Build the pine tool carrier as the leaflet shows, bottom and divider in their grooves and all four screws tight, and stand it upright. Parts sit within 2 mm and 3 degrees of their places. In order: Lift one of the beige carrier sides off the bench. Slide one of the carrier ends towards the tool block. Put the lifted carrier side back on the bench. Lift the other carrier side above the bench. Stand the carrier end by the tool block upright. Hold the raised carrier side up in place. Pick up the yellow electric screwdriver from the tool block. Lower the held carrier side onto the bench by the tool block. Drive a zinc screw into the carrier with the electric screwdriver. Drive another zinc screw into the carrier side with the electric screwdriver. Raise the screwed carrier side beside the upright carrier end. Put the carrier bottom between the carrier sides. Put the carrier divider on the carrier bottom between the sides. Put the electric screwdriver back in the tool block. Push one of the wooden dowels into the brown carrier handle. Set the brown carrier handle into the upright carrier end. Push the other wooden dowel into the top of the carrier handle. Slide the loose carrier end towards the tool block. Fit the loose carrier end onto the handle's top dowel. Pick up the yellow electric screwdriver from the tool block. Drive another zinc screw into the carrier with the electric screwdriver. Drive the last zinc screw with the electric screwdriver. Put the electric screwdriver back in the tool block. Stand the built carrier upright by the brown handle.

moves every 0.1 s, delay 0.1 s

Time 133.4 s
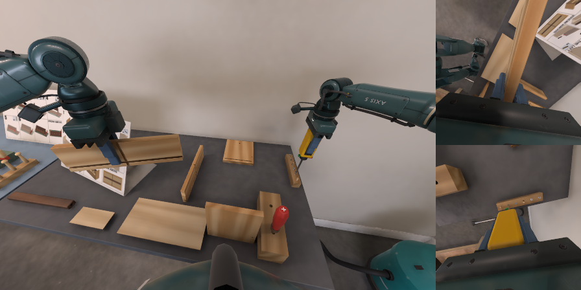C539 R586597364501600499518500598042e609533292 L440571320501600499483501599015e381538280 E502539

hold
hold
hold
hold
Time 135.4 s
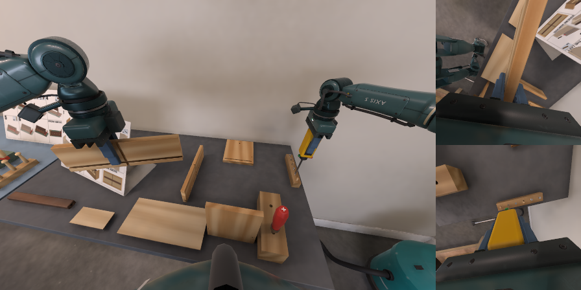C539 R586597364501600499518500598042e609533292 L440571320501600499483501599015e381538280 E502539

hold
hold
hold
hold
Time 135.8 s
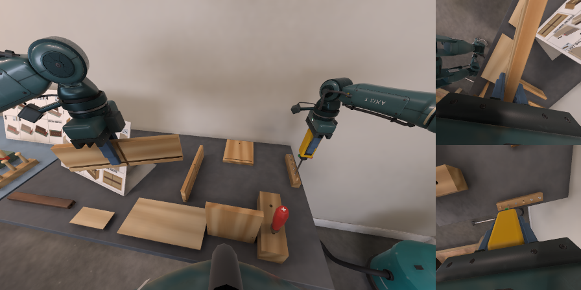C539 R586597364501600499518500598042e609533292 L440571320501600499483501599015e381538280 E502539

hold
hold
hold
hold
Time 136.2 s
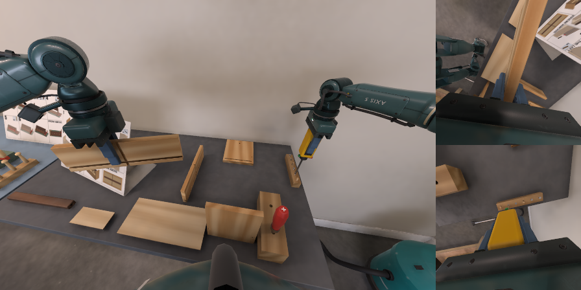C539 R586597364501600499518500598042e609533292 L440571320501600499483501599015e381538280 E502539

hold
hold
hold
hold
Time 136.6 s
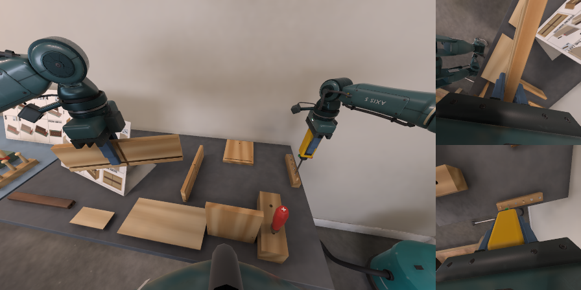C539 R586597364501600499518500598042e609533292 L440571320501600499483501599015e381538280 E502539

hold
hold
hold
hold
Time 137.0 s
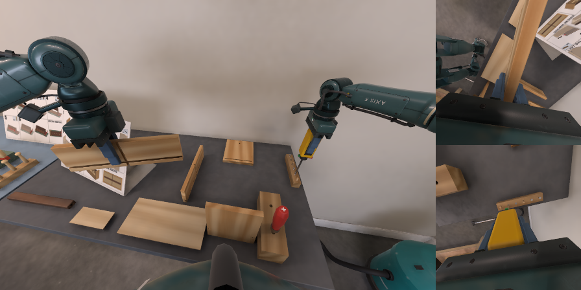C539 R586597364501600499518500598042e609533292 L440571320501600499483501599015e381538280 E502539

hold
hold
hold
hold
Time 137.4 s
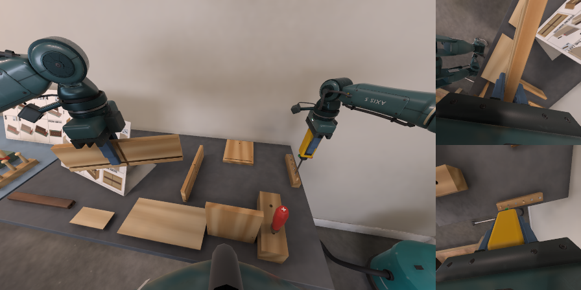C539 R586597364501600499518500598042e609533292 L440571320501600499483501599015e381538280 E502539

hold
hold
hold
hold
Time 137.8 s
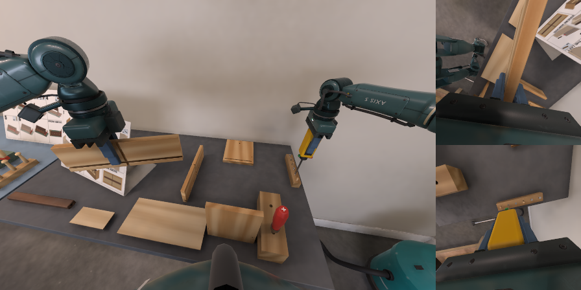C539 R586597364501600499518500598042e609533292 L440571320501600499483501599015e381538280 E502539

hold
hold
hold
hold
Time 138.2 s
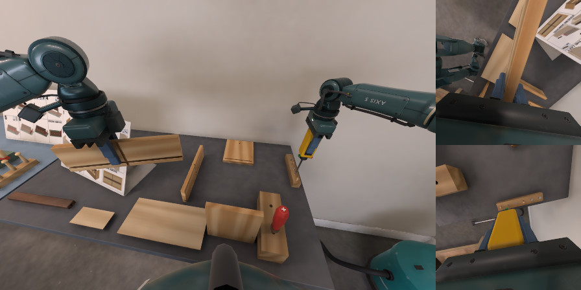C539 R586597364501600499518500598042e609533292 L440571320501600499483501599015e381538280 E502539

hold
hold
hold
hold
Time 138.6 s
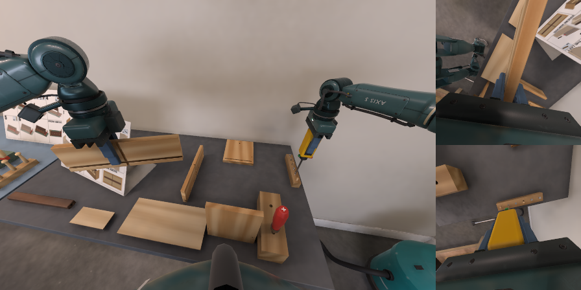C539 R586597364501600500518500598042e609533292 L440571320501600499483501599015e381538280 E502539

hold
hold
R500501500500502500500
R500500500500504500500
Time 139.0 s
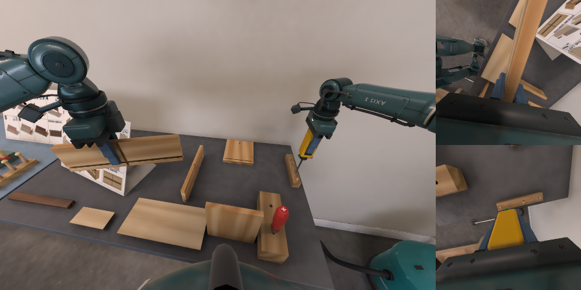C539 R586597364501600500518500598042e609533292 L440571320501600499483501599015e381538280 E502539

R500500500500506500500
R500500500500507500500
R500499500500507500500
R500499500500507500500
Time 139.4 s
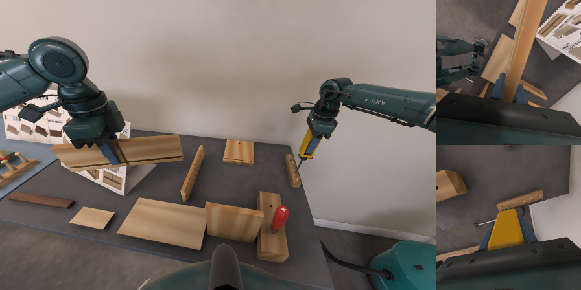C539 R586597364501600499527500596042e609533292 L440571320501600499483501599015e381538280 E502539

R500500500500507500500
R500500500500507500500
R500499500500507500500
R500500500500507500500
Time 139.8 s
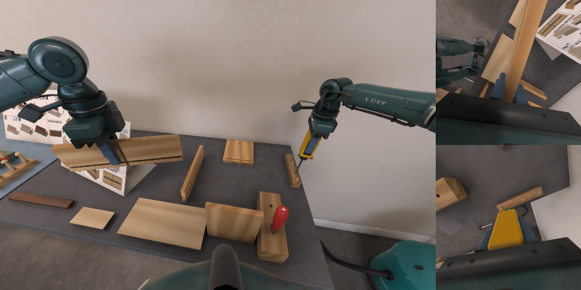C539 R586597364501600499537500593042e609533292 L440571320501600499483501599015e381538280 E502539

R500500500500507500500
R500500500500507500500
R500500500500507500500
R500500500500507500500
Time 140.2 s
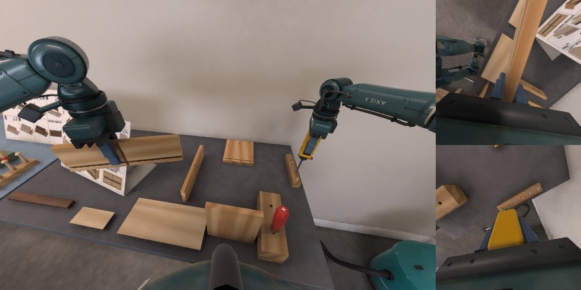C539 R586597364501600499546501589042e609533292 L440571320501600499483501599015e381538280 E502539

R500500500500507500500
R500500500500507500500
R501500500500507500500
R501500500500507500500
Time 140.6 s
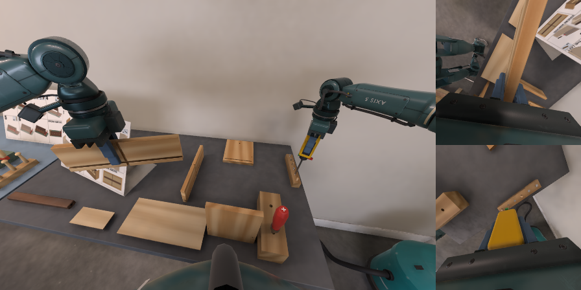C539 R586597364501600499555501583042e609533292 L440571320501600499483501599015e381538280 E502539

R500500500500507500500
R499501500500507499500
R499500500500507499500
R500500500500507500500
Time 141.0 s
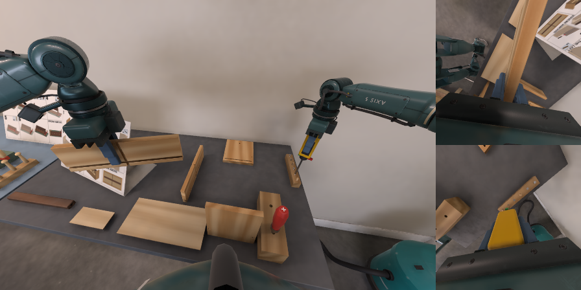C539 R586597364501600499564500577042e609533292 L440571320501600499483501599015e381538280 E502539

R500500500500507500500
R500501500500507500500
R500500499501507500500
R500500500500507500500
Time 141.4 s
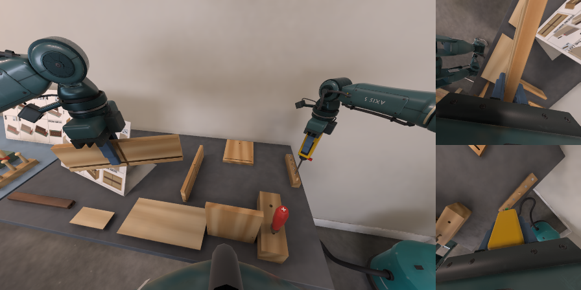C539 R586597364501600499572500570042e610533292 L440571320501600499483501599015e381538280 E502539

R500500500500507500500
R500500500500507500500
R500500500500507500500
R500500500500507500500
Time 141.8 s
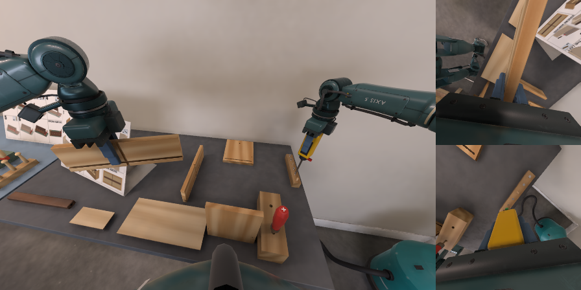C539 R586597364501600499578500562042e609533292 L440571320501600499483501599015e381538280 E502539

R500500500500507500500
R500500500500507500500
R500501500500507500500
R500500500500507500500
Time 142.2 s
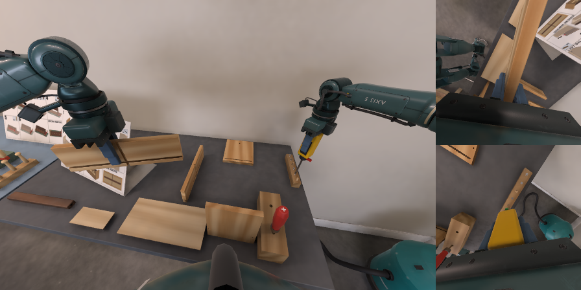C539 R586597364501600499585500553042e609533292 L440571320501600499483501599015e381538280 E502539

R500500500500506500500
R500500500500507500500
R500500500500507500500
R500500500500507500500
